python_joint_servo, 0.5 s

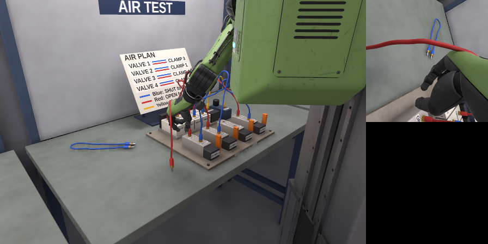R joints -58 80 142 -77 77, 238 -383 991, -20 -36 -91, 97 -22 -12, 1, tips 20 33 124, 21 64 126, 6 33 91, -12 74 122. Torso joints 850. Base. Camera 198 434 1361, 4 -92 -39, -100 -5 0
arm.servo_j([-1.006, 1.403, 2.474, -1.339, 1.337])
arm.gripper.move(0.001)
arm.move_thumb(0.020, 0.033, 0.124)
arm.move_index(0.021, 0.064, 0.126)
arm.move_middle(0.006, 0.033, 0.091)
arm.move_ring(-0.012, 0.074, 0.122)
torso.move(0.850)
base.move(0.000, 0.000, 0.000)

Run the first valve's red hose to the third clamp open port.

arm.servo_j([-1.008, 1.253, 2.469, -1.291, 1.063])
arm.gripper.move(0.000)
